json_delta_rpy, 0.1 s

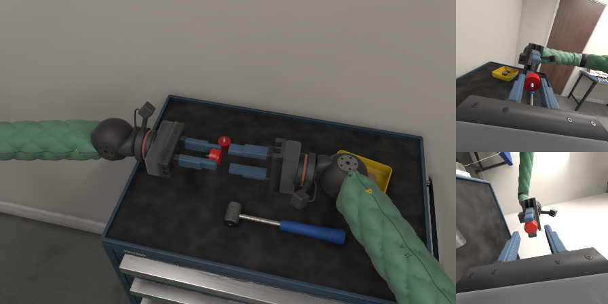R 663 -211 168, -16 99 -3, -1 2 100, 50. L 657 -166 164, 15 -99 0, -99 -15 0, 29. Camera 177 -386 817, 59 23 -77, 36 -93 0

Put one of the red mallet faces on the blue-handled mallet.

{"right": {"position": {"x": -0.1, "y": 1.1, "z": 0.0}}, "left": {"position": {"x": 0.0, "y": 0.1, "z": 0.0}, "grip": 0.18}}
